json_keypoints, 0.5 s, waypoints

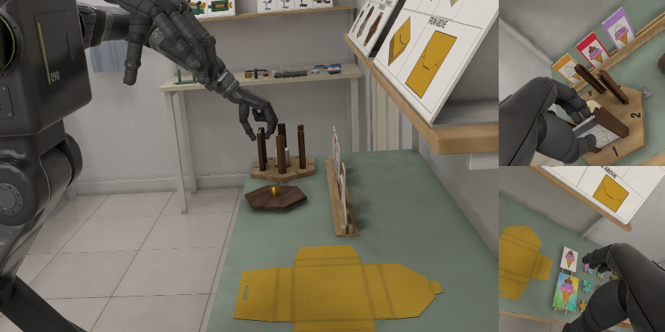R 358 -330 1163, 0 0 -100, 97 -26 1, 96, tips 15 -12 123, 21 106 124, 4 106 125, -13 107 122, -28 104 102. L 414 377 886, 10 -1 -99, -99 2 -10, 22, tips 15 -28 124, 24 -65 125, 6 -65 125, -10 -41 62, -21 -39 56. Camera 522 -1020 1259, -10 95 -31, 99 7 -9
{"right": {"points": [357.8, -330.4, 1282.7, 302.4, -315.5, 1162.4, 414.5, -345.4, 1163.0], "thumb": [15.0, -12.0, 123.1], "index": [21.1, 105.7, 124.2], "middle": [3.9, 106.3, 125.3], "ring": [-12.5, 106.7, 121.6], "little": [-28.2, 104.4, 102.2]}, "left": {"points": [402.3, 377.5, 1005.0, 393.4, 377.4, 883.5, 435.2, 376.4, 887.7], "thumb": [15.0, -27.9, 124.3], "index": [23.5, -65.0, 125.1], "middle": [5.9, -64.9, 124.8], "ring": [-9.9, -40.8, 62.3], "little": [-21.3, -39.4, 56.5]}}

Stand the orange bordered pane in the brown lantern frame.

{"right": {"points": [358.1, -330.4, 1282.7, 302.5, -315.4, 1162.5, 414.6, -345.3, 1162.9]}, "left": {"points": [402.0, 377.8, 1015.6, 393.3, 377.7, 894.1, 434.8, 376.7, 898.3], "thumb": [15.2, -27.8, 124.3], "index": [23.5, -65.2, 124.9], "middle": [5.8, -65.0, 124.6], "ring": [-9.9, -40.0, 65.9], "little": [-21.4, -39.5, 59.1]}}
